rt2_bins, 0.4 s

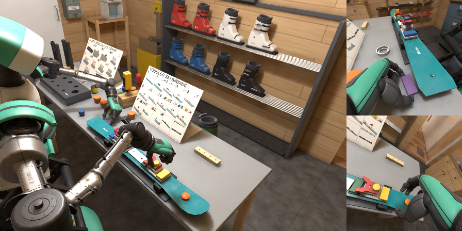R 432 -297 177, 1 1 -100, 100 1 1, 41, tips 15 19 124, 24 74 126, 6 75 125, -10 41 66, -21 39 59. L 401 276 15, -50 -16 -85, -32 95 1, 34, tips 15 -13 124, 15 -78 125, 6 -45 62, -10 -42 56, -22 -42 51. Base. Camera 121 -866 817, 45 71 -55, 86 -50 5

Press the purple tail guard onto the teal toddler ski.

0 128 128 128 128 128 128 147 128 128 128 128 128 128 128 128 128 128 128 128 128 128 128 135 130 128 135 109 128 204 128 128 128 128 128 128 128 128 128 128 128 128 128 128 128 128 128 128
